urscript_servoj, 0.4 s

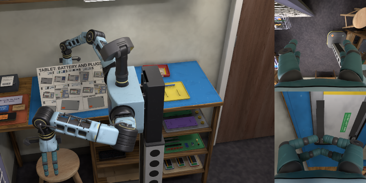R joints -30 118 -25 64 -31 56 45, 357 -677 906, 6 0 -100, -2 100 0, 9, tips 19 -12 109, 19 13 109, -19 6 107, -19 -5 107. L joints -1 120 20 96 123 -103 106, 387 408 1190, 0 0 -100, 0 -100 0, 112, tips 19 66 131, 19 -66 131, -19 -66 131, -19 66 131. Torso joints 690. Base. Camera 207 1409 2227, -13 -80 -59, -99 16 1
servoj([-0.5297, 2.0554, -0.4398, 1.1130, -0.5424, 0.9749, 0.7886]) # right
rq_move(234) # right
set_thumb([0.019, -0.012, 0.109]) # right
set_index([0.019, 0.013, 0.109]) # right
set_middle([-0.019, 0.006, 0.107]) # right
set_ring([-0.019, -0.005, 0.107]) # right
servoj([-0.0116, 2.1005, 0.3556, 1.6800, 2.1530, -1.8055, 1.8511]) # left
rq_move(0) # left
set_thumb([0.019, 0.066, 0.131]) # left
set_index([0.019, -0.066, 0.131]) # left
set_middle([-0.019, -0.066, 0.131]) # left
set_ring([-0.019, 0.066, 0.131]) # left
set_torso([0.690])
set_base([0.000, 0.000, 0.0000])

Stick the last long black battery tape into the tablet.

servoj([-0.5473, 2.0503, -0.4248, 1.1066, -0.5437, 0.9711, 0.7892]) # right
rq_move(255) # right
set_thumb([0.019, -0.006, 0.105]) # right
set_index([0.019, 0.004, 0.103]) # right
set_middle([-0.019, 0.000, 0.103]) # right
set_ring([-0.019, 0.001, 0.103]) # right
set_base([0.000, 0.000, -0.0002])
